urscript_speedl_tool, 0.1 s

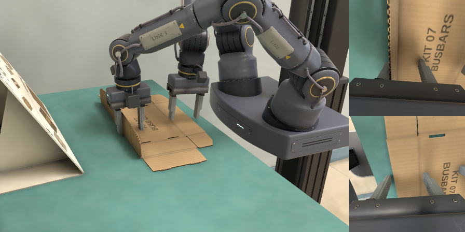R 46 473 1045, -7 100 -3, -92 -8 -40, 70. L -105 487 979, 4 100 2, 92 -4 40, 50. Base. Camera 1380, 1 42 91, 100 -4 0

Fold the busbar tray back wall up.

speedl(in_tool([-0.004, -0.005, 0.074, 0.00, 0.01, -0.09]), a=5) # right
rq_move(93) # right
speedl(in_tool([0.000, 0.000, 0.000, 0.00, 0.00, 0.00]), a=5) # left
rq_move(139) # left
set_base([0.000, 0.000, 0.00])
